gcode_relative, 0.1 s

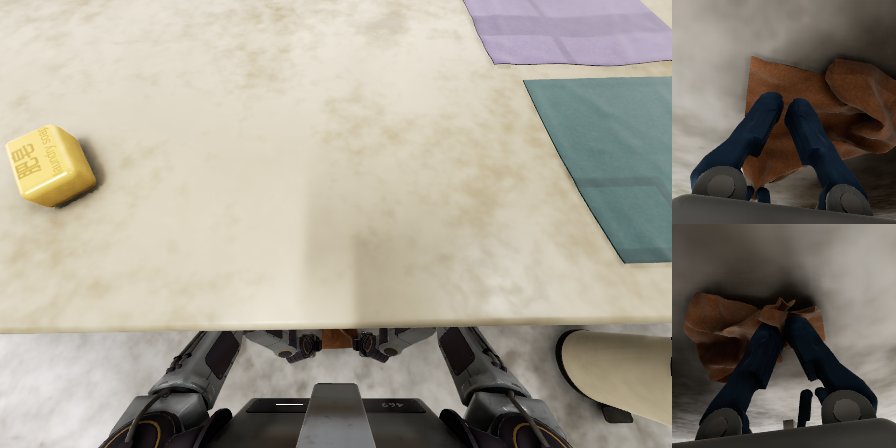R 110 -84 95, 0 24 -97, -100 -1 0, 3. L 106 78 80, 1 -25 -97, 100 1 0, 3. Base. Head 0 69. Camera 216 1 1036, 36 0 -93, 0 -100 0

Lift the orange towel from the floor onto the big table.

T1 G91 G1 X0.0 Y0.0 Z0.0 A0.0 B0.0 C0.0 S5.7
T2 G91 G1 X-0.8 Y-7.0 Z-9.0 A-0.3 B0.0 C-0.2 S27.8
